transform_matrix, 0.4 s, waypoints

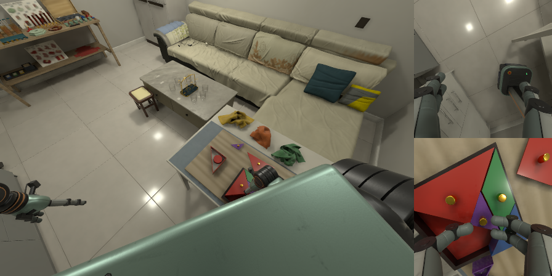R 212 -329 863, 2 -11 -99, 12 -99 11, 27, tips 0 -24 130, 12 20 131, -12 20 130. L 380 492 1029, 0 0 -100, 0 -100 0, 126, tips 0 75 145, 12 -74 147, -12 -74 147. Base. Head -20 56. Camera 118 -23 1635, 53 -19 -83, -34 -94 0
right matrix: 0.993 0.117 0.020 0.212 0.118 -0.987 -0.106 -0.329 0.007 0.107 -0.994 0.863; gripper: 0.027; thumb: 0.000 -0.024 0.130; index: 0.012 0.020 0.131; middle: -0.012 0.020 0.130
left matrix: 1.000 -0.001 -0.002 0.380 -0.001 -1.000 -0.002 0.492 -0.002 0.002 -1.000 1.029; gripper: 0.126; thumb: 0.000 0.075 0.145; index: 0.012 -0.074 0.147; middle: -0.012 -0.074 0.147
base: 0.000 0.000 0.000
head: -0.349 0.976

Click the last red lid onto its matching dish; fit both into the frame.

right matrix: 0.998 0.056 0.012 0.222 0.057 -0.993 -0.108 -0.339 0.006 0.108 -0.994 0.864; gripper: 0.023; thumb: 0.000 -0.020 0.129; index: 0.012 0.018 0.130; middle: -0.012 0.018 0.130
